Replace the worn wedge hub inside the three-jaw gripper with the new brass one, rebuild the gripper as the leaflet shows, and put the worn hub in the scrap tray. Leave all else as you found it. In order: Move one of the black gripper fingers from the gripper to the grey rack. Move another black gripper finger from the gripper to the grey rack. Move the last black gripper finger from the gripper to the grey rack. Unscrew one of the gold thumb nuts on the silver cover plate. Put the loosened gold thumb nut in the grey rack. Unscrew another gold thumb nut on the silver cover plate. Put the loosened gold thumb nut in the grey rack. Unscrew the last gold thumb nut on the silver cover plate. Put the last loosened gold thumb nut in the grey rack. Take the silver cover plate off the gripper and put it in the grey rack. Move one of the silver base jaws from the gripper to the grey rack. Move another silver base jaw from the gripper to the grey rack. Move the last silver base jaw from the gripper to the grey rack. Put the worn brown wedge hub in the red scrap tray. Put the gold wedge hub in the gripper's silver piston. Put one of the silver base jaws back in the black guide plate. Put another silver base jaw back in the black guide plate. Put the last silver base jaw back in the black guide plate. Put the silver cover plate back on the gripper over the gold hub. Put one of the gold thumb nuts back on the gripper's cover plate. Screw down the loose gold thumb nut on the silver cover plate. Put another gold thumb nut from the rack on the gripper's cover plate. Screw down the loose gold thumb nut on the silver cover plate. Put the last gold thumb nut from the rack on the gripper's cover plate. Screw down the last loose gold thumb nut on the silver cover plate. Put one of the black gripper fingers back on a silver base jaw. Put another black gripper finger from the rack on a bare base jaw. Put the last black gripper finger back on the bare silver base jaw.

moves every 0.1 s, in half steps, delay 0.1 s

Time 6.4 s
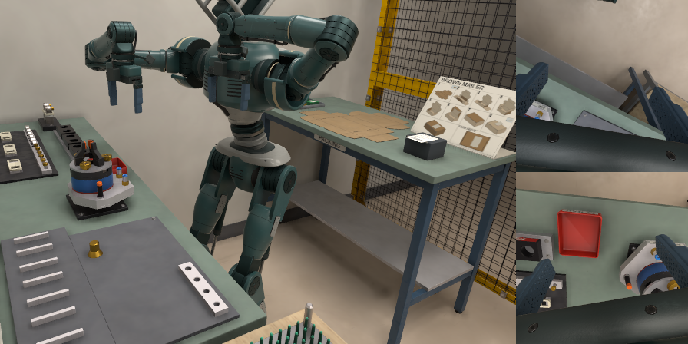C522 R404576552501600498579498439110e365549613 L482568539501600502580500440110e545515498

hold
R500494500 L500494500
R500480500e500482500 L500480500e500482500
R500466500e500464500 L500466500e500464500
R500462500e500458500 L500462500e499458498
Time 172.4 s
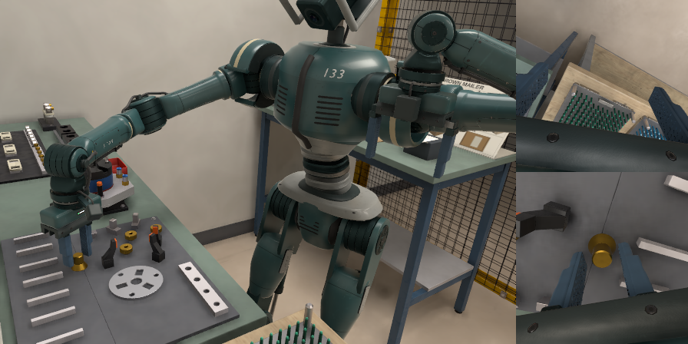C522 R412625427499600499456499410036e433568500 L566560414501600502578500437110e635531402

hold
hold
hold
hold
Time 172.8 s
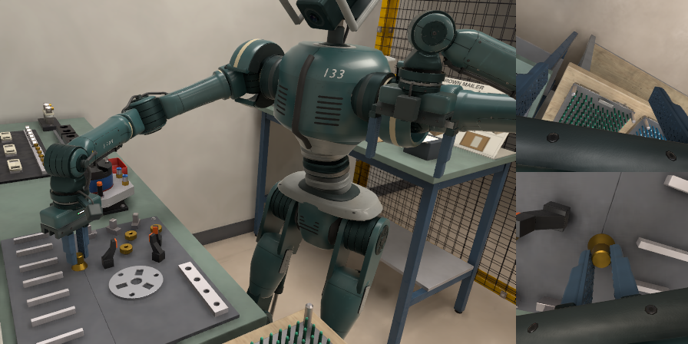C522 R412625427499600499456499410019e433568500 L566560414501600502578500437110e635531402

R499488503
R499468507
R494450525
R487440555
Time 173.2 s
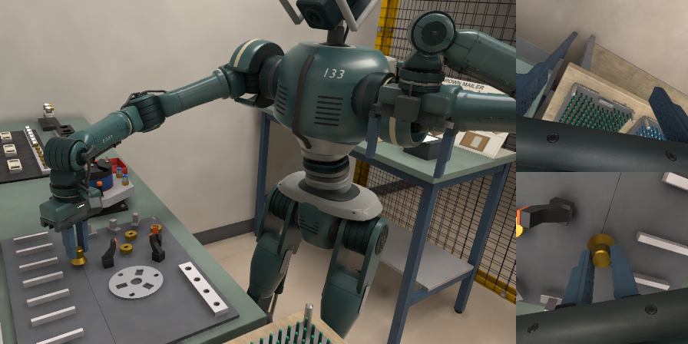C522 R412620428499600499456498410019e432566501 L566560414501600502578500437110e635531402

R478440579
R475448592
R475454596
R475456601
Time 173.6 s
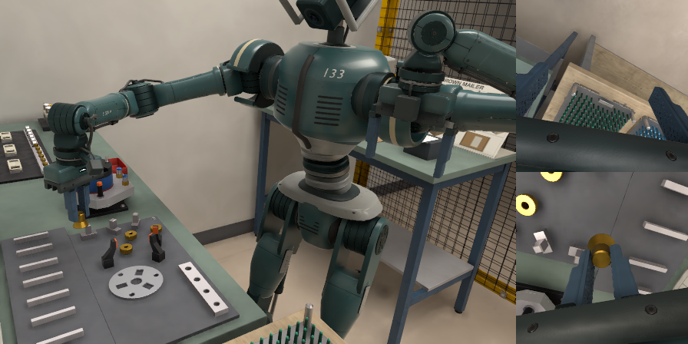C522 R407608446498600499456498410019e425562517 L566560414501600502578500437110e635531402

R475456601
R473454600
R474454599
R474456599
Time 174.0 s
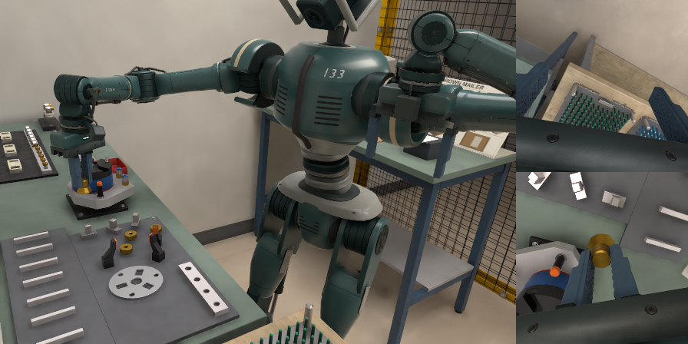C522 R401598468498600499456498410019e422558538 L566560414501600502578501437110e635531402

R474458599
R474460599
R474468593
R476484580
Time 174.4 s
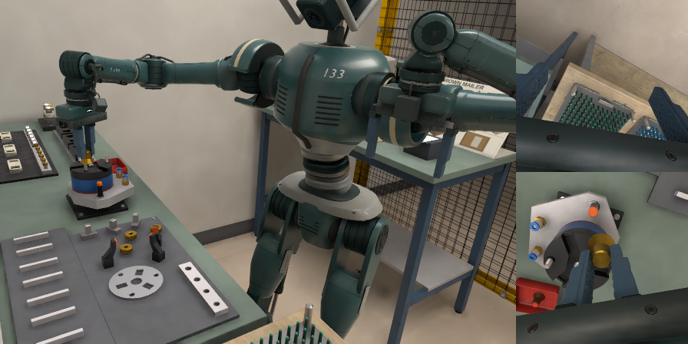C522 R396589490498600499456498410019e424551557 L566560414501600502578500437110e635531402

R484506559
R492532535500500500500
R498542514
R500534504
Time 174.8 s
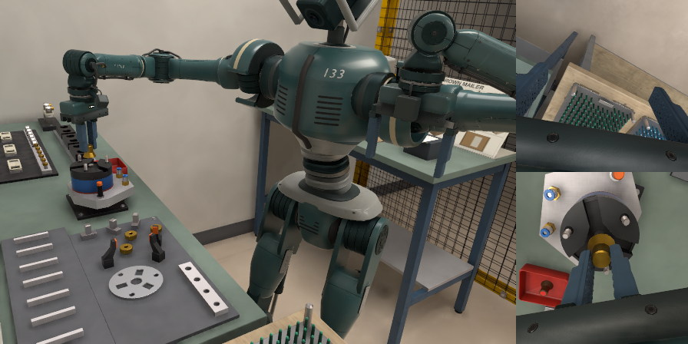C522 R393593501499600499456498410019e428549567 L566560414501600502578500437110e635531402

R501520502
hold
R500502500
hold
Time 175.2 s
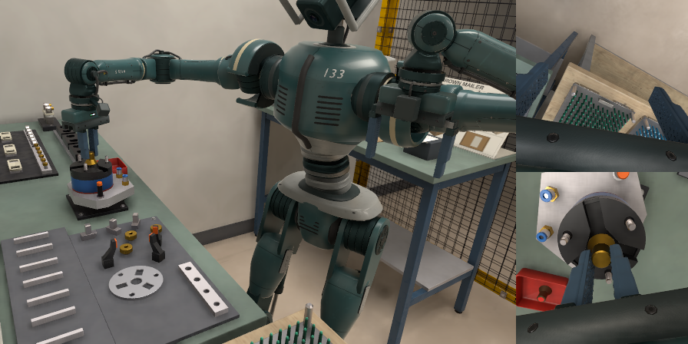C522 R393596501499600499456498410019e429549568 L566560414501600502578500437110e635531402

hold
R500500500
R498502501
R498504501
R500508500
R500508500
R500508500
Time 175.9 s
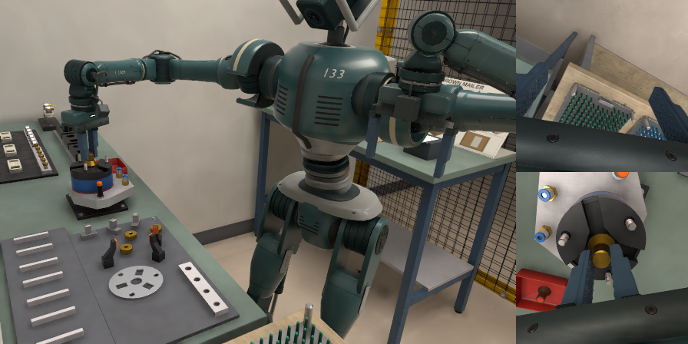C522 R393598501499600499456498410019e429549568 L566560414501600502578500437110e635531402

R500508500
R500508500
R500508500
R500510500
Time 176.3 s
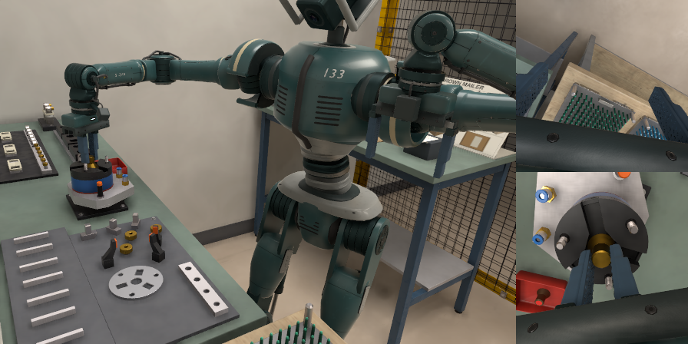C522 R393600501499600499456498410019e429550569 L566560414501600502578500437110e635531402

R500510500
R500508500
hold
R500502500
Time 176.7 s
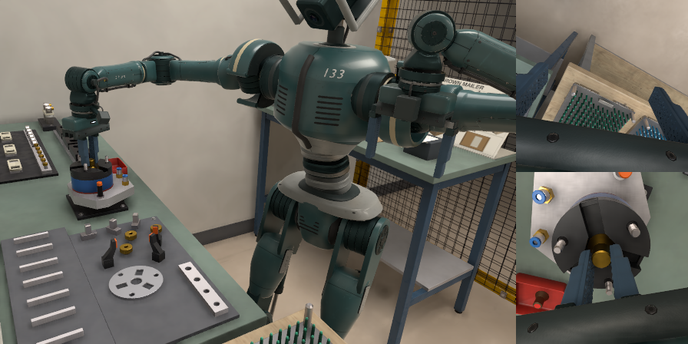C522 R393601501499600499456498410019e429550569 L566560414501600502578500437110e635531402

hold
hold
R500504500500500500514
R500504500500500500507
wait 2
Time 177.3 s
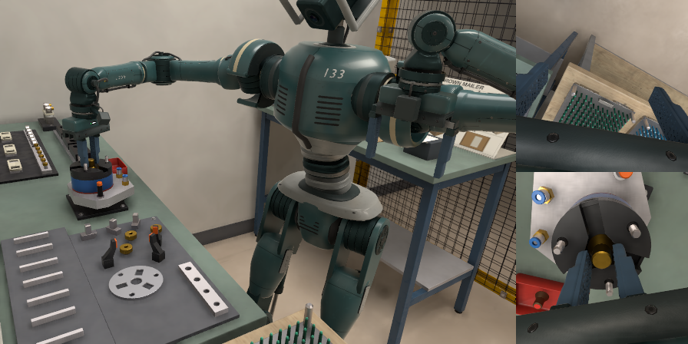C522 R393602501499600499456498410026e429550569 L566560414501600502578500437110e635531402

R502486499
R502466499
R502454495
R507452488
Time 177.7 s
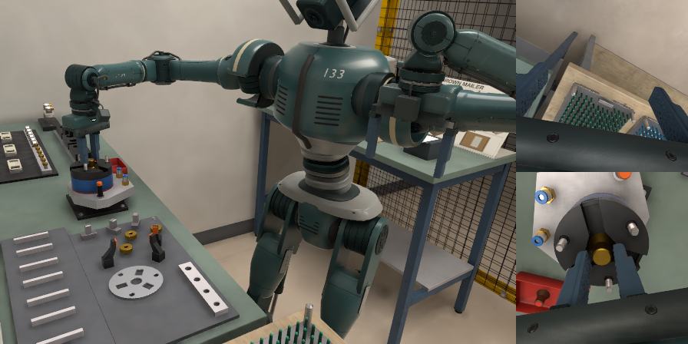C522 R393599501499600499456498410026e429549569 L566560414501600502578500437110e635531402

R521470470
R536498445
R548524428
R556538422
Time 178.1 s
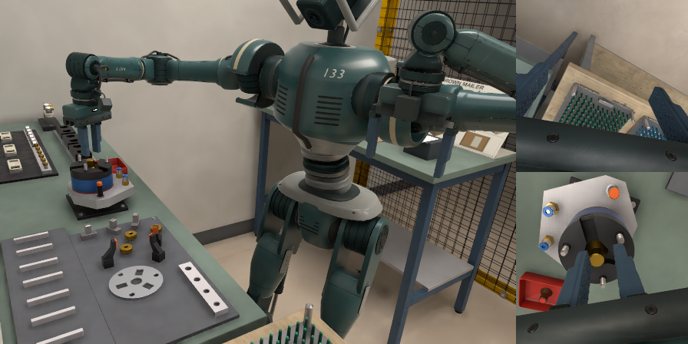C522 R397593494498600499456498410026e427550564 L566560414501600502578500437110e635531402

R559544420
R557546419
R555550420
R554558423
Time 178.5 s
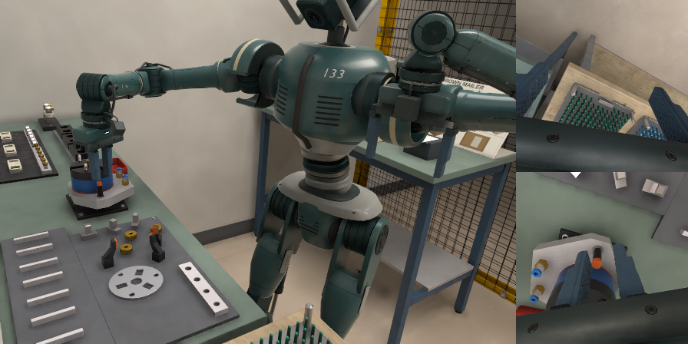C522 R410602477499600499456499410026e424557551 L566560414501600502578500437110e635531402

R543560437
R525556459
R513542481
R505518493
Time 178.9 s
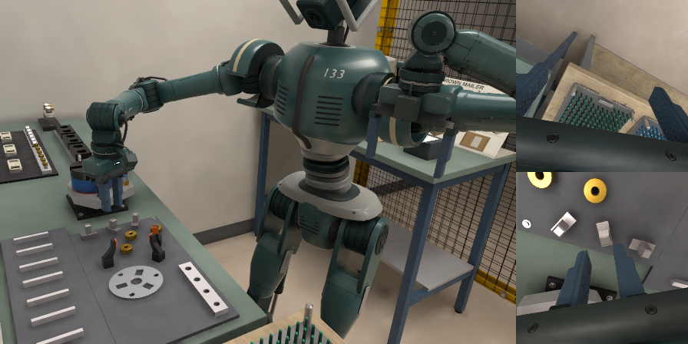C522 R419614463499600499455499410026e424565539 L566560414501600502578500437110e635531402

hold
hold
hold
hold
R498520501
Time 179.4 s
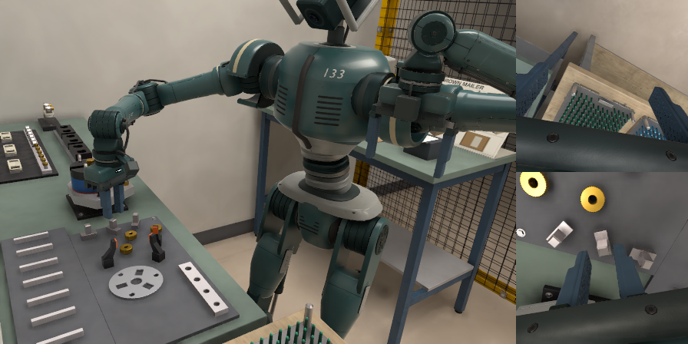C522 R420617462499600499456498410026e424566538 L566560414501600502578500437110e635531402

R496538502
R496538502
R496526500
R497514499
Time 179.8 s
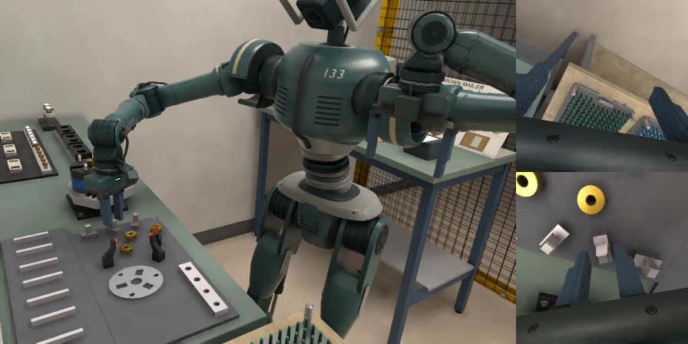C522 R419623462499600499456498410026e425568538 L566560414501600502578500437110e635531402

hold
hold
R500500500500500500474
hold
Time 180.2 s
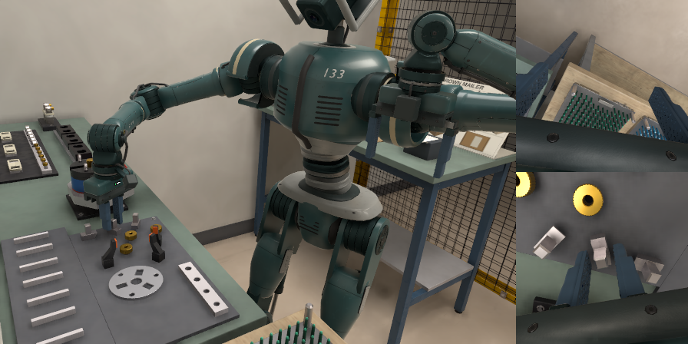C522 R419624462499600499456498410025e425568538 L566560414501600502578500437110e635531402

hold
hold
R500496500
R500480500
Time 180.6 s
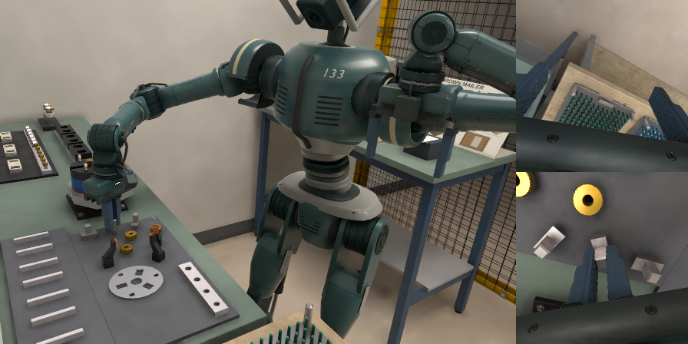C522 R419624462499600499456498410011e425568538 L566560414501600502578500437110e635531402

R499460503
R494440514498500501500
R485426529495500503500
R476428547493500503500
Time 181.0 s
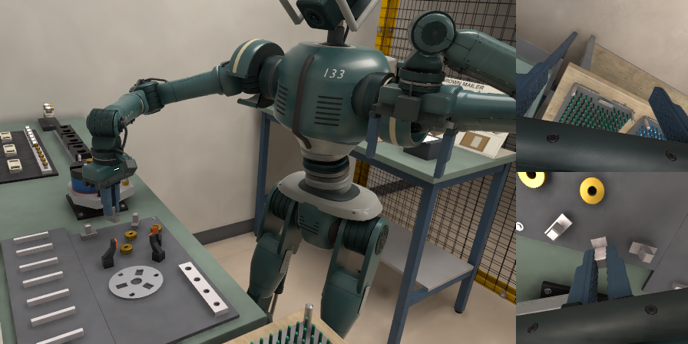C522 R418614464498600498456497410011e424565540 L566560414501600502578500437110e635531402

R469434559491500504500
R467440569491500504500
R466442572489500505500
R462446574489500505500
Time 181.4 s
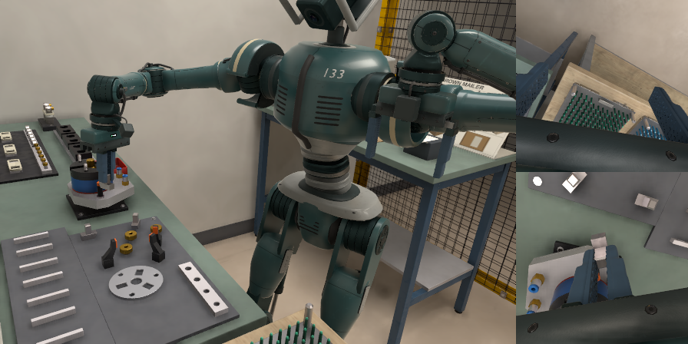C522 R411600478494599490456489411011e425557555 L566560414501600502578500437110e635531402

R461450576491500504500
R465460570491500504500
R471476559491500504500
R477504540495500503500
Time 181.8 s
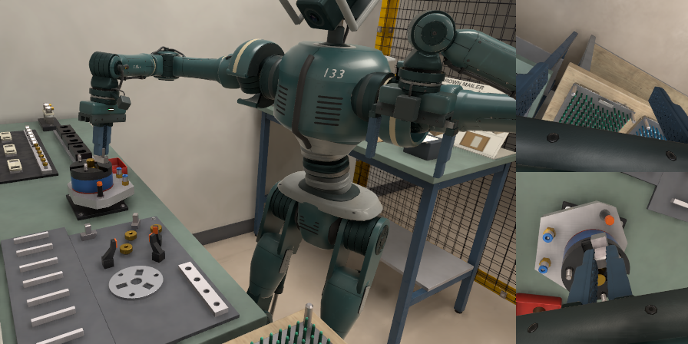C522 R403590494490598482457480412011e431547573 L566560414501600502578500437110e635531402

R486528522496500502500
R494532510
R497524504
R498512501
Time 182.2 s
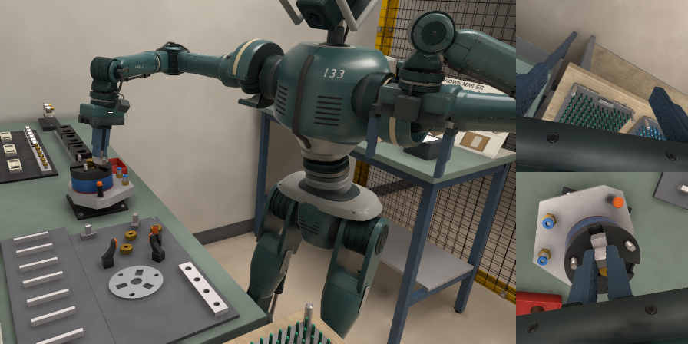C522 R400595499490597480457477413011e435544579 L566560414501600502578500437110e635531402

hold
hold
R500506500
R497510499
R499508503
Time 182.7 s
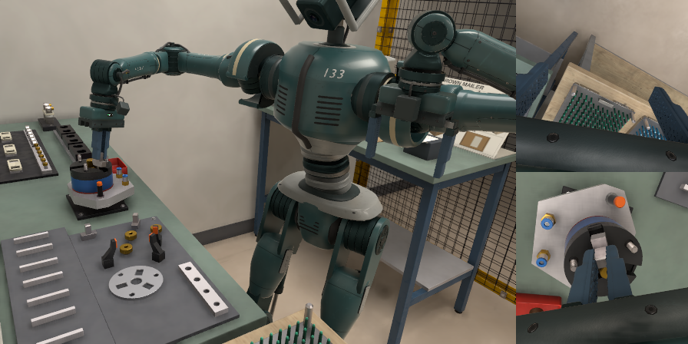C522 R400596499489597480457477413011e435544579 L566560414501600502578500437110e635531402

R502504504
R504502503
R501502502502500499500
R498504501511500495500
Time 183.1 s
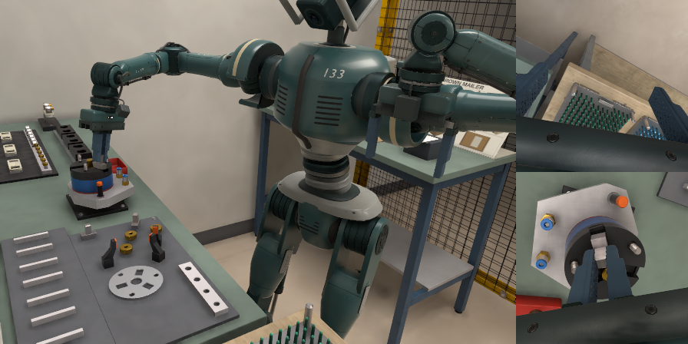C522 R400598499489597480457477413011e435544579 L566560414501600502578500437110e635531402

R497506499520500490500
R496508495523500489500
R497508495523500489500
R498508496514500493500
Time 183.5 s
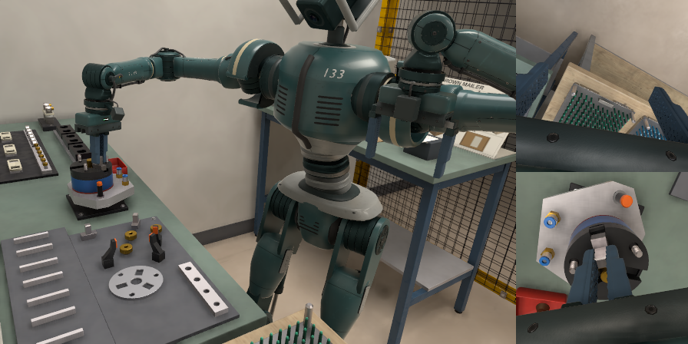C522 R400599499495600492456491411011e431548573 L566560414501600502578500437110e635531402

R501508497505500497500
R502506499
R502504499
hold
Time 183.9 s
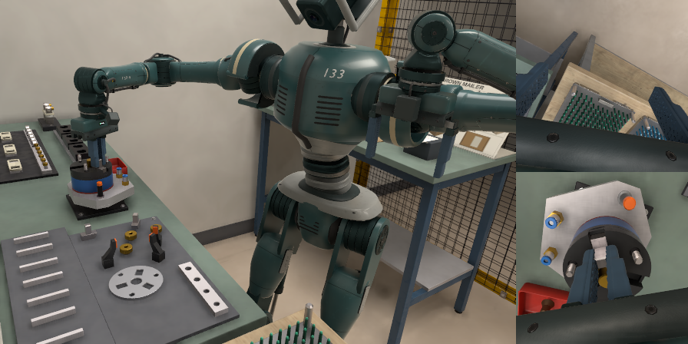C522 R400601498499600499456498410011e429551568 L566560414501600502578500437110e635531402

hold
R500500500500500500515
hold
hold
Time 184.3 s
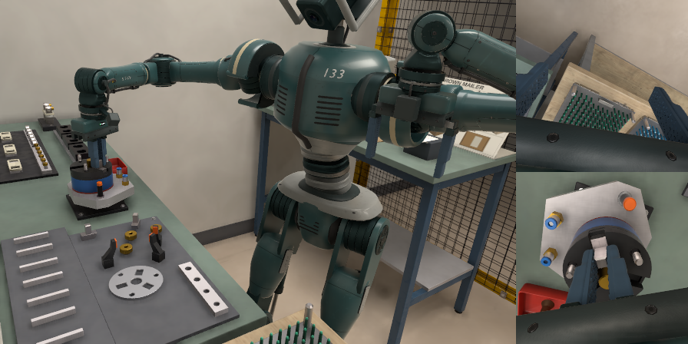C522 R400601498499600499456498410017e429551568 L566560414501600502578500437110e635531402

hold
R500498500
R500480500
R500462500500502500500
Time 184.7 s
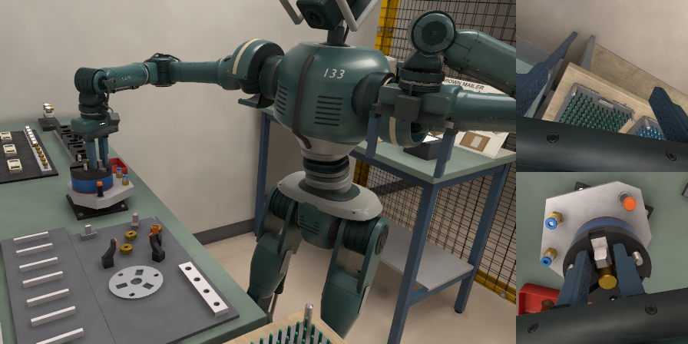C522 R400600498499600499456499410026e429551568 L566560414501600502578500437110e635531402

R505452496500508500500
R512454488500516500500
R529478473500532500500
R544508459500546500500
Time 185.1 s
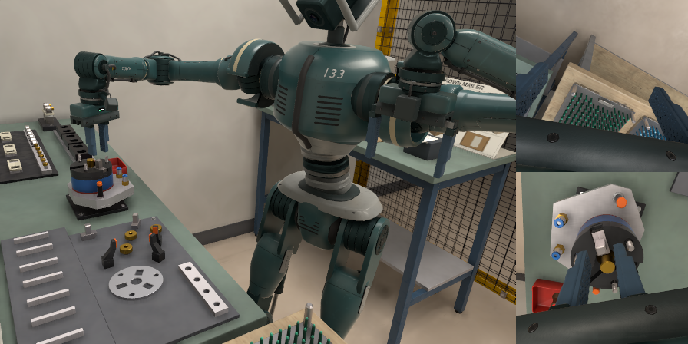C522 R401591496498600499447498415026e428550567 L566560414501600502578500437110e635531402

R557532448500554500500e489516468
R566546444500560500500e488520461
R569550440499562498500e489528459
R565552442499562498500
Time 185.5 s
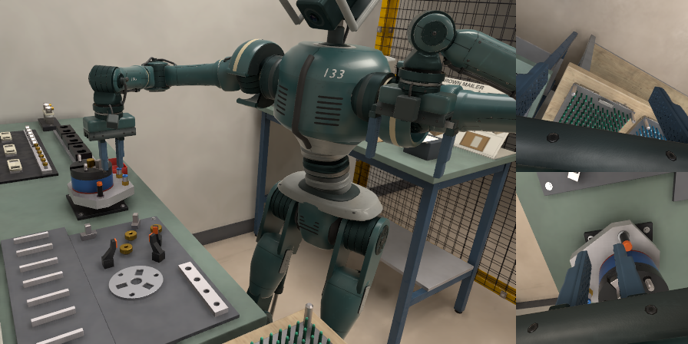C522 R415598485498600500417498444026e426554560 L566560414501600502578500437110e635531402

R562558444500560500500
R555564449500554500500
R540562463500542500500
R524554480500530500500
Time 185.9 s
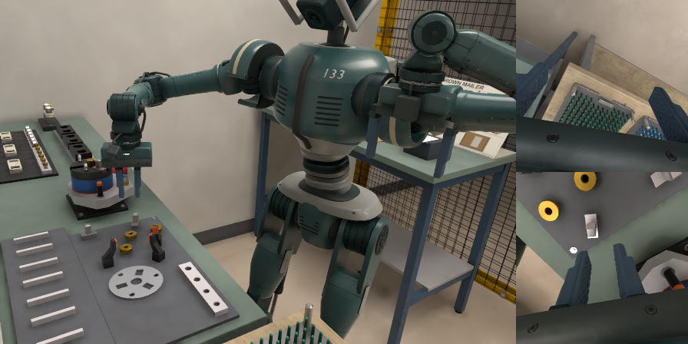C522 R428612474498600501401499483026e425562549 L566560414501600502578500437110e635531402

R511530490498516501500
hold
hold
hold
hold
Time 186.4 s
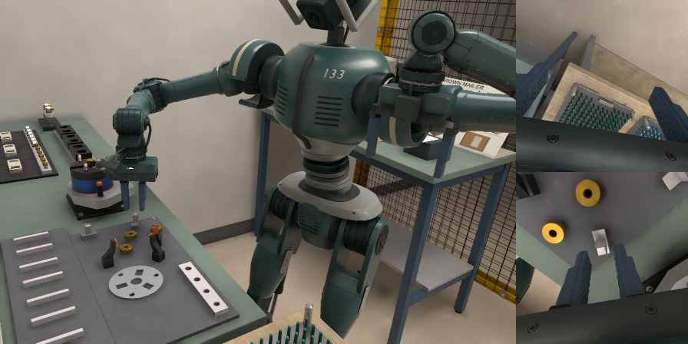C522 R430617473498600501400498494026e425566546 L566560414501600502578500437110e635531402

R499520503
R499538503
R501538502
R501526502
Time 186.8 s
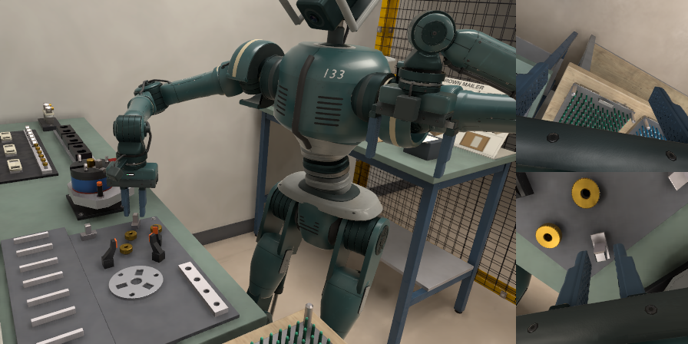C522 R430622473498600501400498494026e426567547 L566560414501600502578500437110e635531402

R501514502
hold
hold
hold
R502500499500502500474
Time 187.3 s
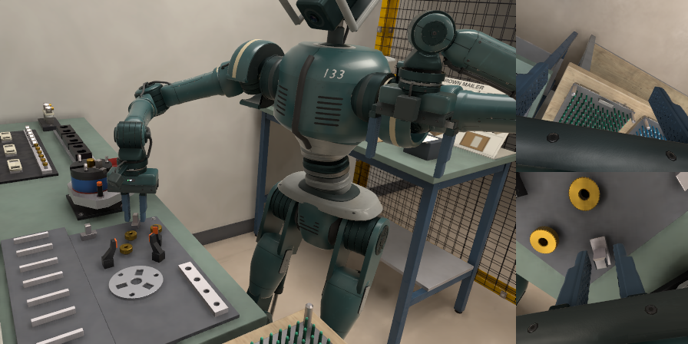C522 R430625473498600500400498494026e426568547 L566560414501600502578500437110e635531402

hold
R500500500
hold
hold
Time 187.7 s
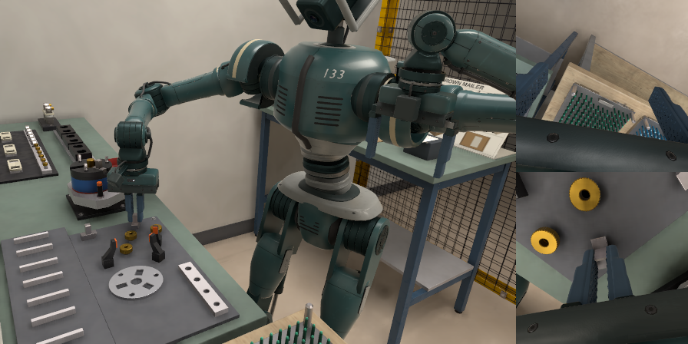C522 R430625473498600500400498494012e426569547 L566560414501600502578500437110e635531402

hold
R498490501
R495470504499500498500
R486448513500500496500
R472430529502500495500
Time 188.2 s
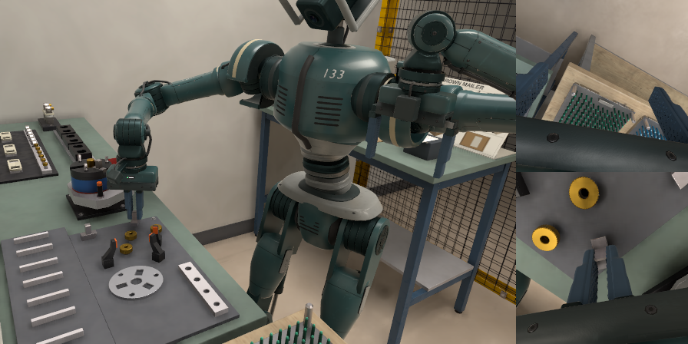C522 R430623473498600500400498494011e426567548 L566560414501600502578500437110e635531402

R457424541501500493500
R448426549500498491500
R445432556500498491500
R444434558500500491500
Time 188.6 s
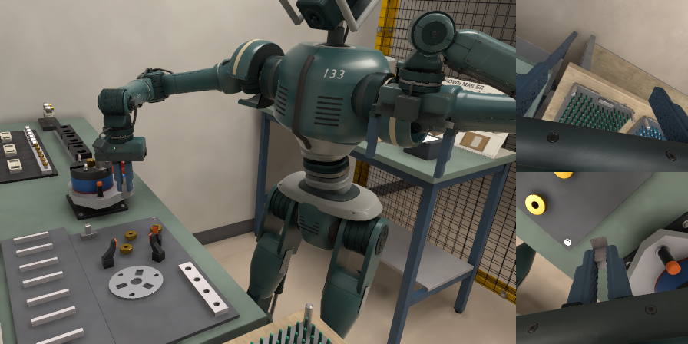C522 R421606482504600501400504494011e425559555 L566560414501600502578500437110e635531402

R442434559502500490500
R442438559502500490500
R439440558500500491500
R437440559501500493500
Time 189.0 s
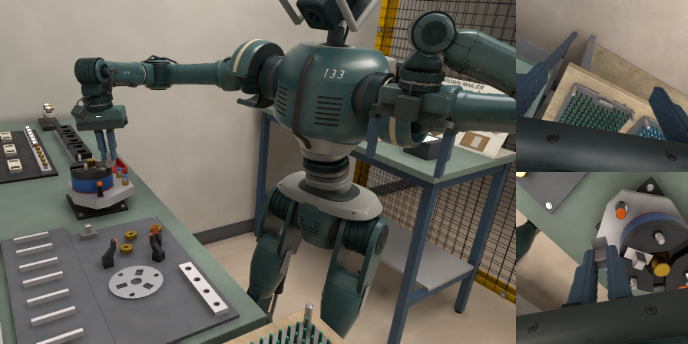C522 R408592495511599501401511494011e427552563 L566560414501600502578500437110e635531402

R443450556503500492500
R449466551503500492500
R463492538502500495500
R480526523
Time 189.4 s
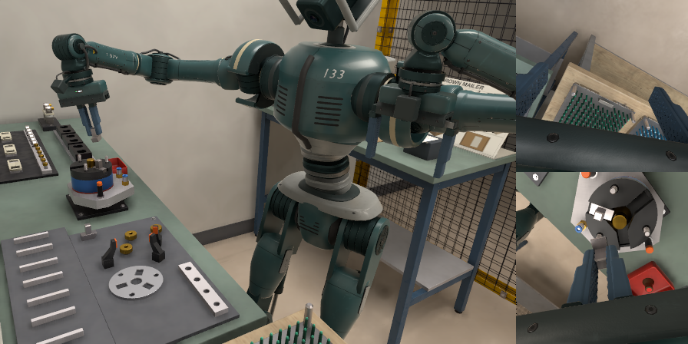C522 R395581507518598502402518494011e427549565 L566560414501600502578500437110e635531402

R492552511
R497566504500500500500
R499560498
R499540498
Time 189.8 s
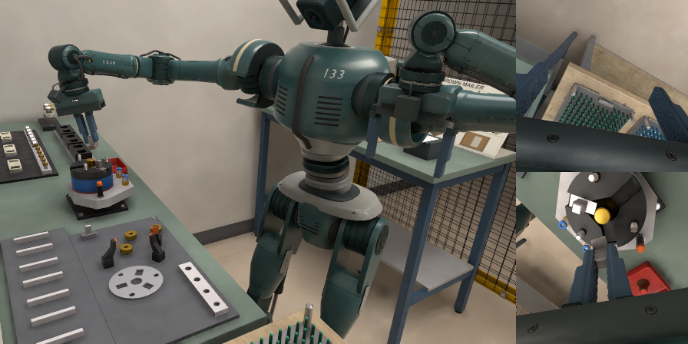C522 R392591510519598502402519494011e428550567 L566560414501600502578500437110e635531402

R500520500
R500508500
hold
hold
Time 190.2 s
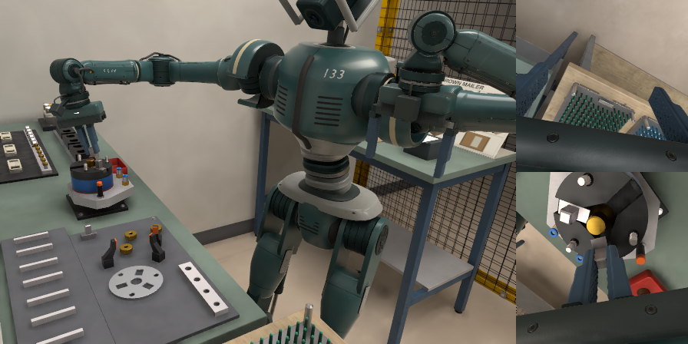C522 R392597510519598502402519494011e429551568 L566560414501600502578500437110e635531402

R500506500
R500512500
R496510500
R493504499
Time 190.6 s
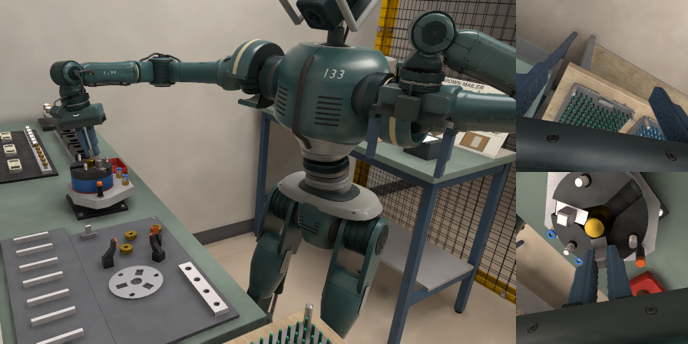C522 R392599510519598502402519494011e429551568 L566560414501600502578500437110e635531402

R496502500
R497504499499500503500
R499506498499500512500
R501506497499500521500
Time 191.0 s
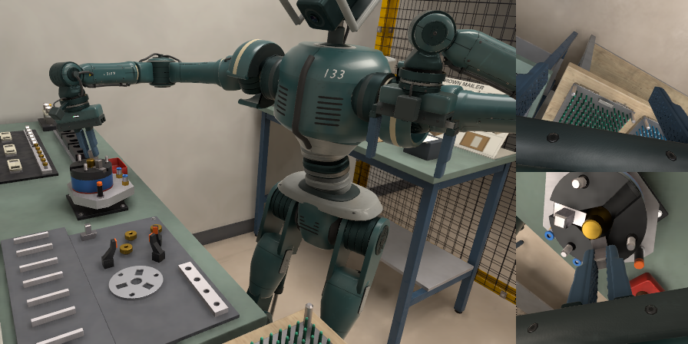C522 R392599510519598502402519493011e428552567 L566560414501600502578500437110e635531402

R502506499498502528500
R503508501498502528500
R501508502500500518500
R501508502
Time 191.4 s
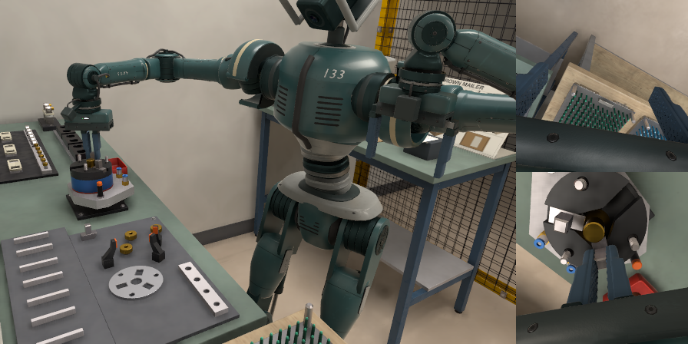C522 R393600510499600501400499494011e431549573 L566560414501600502578500437110e635531402

R501506502
R502504504
hold
hold
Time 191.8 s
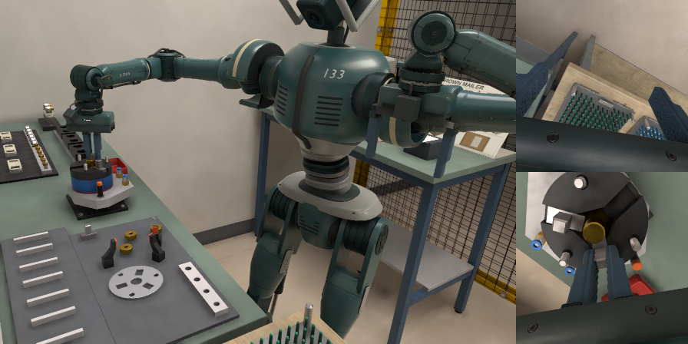C522 R393601510498600500400498494011e432548574 L566560414501600502578500437110e635531402

hold
R500504500500500500515
hold
hold
hold
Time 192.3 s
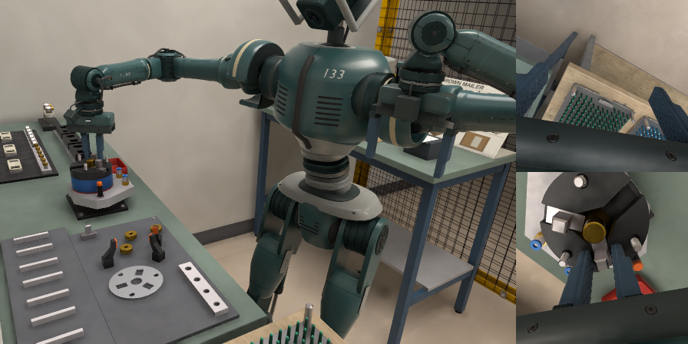C522 R393602510498600500400498494026e432548574 L566560414501600502578500437110e635531402

R500488500
R499470498
R499450498
R500432500
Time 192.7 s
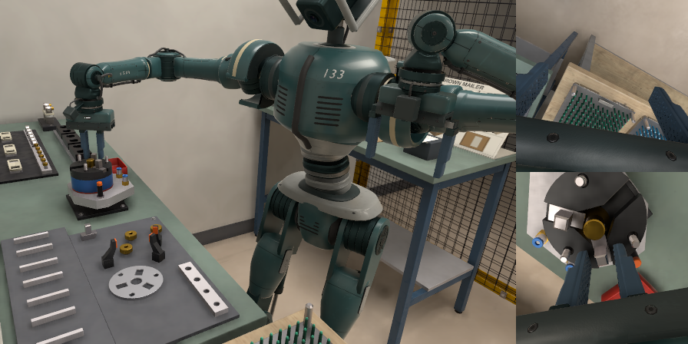C522 R393599510498600500400498494026e432548574 L566560414501600502578500437110e635531402

R503434492500506500500
R507456477500518500500
R510484457502528499500
R515512435502536499500e477516453
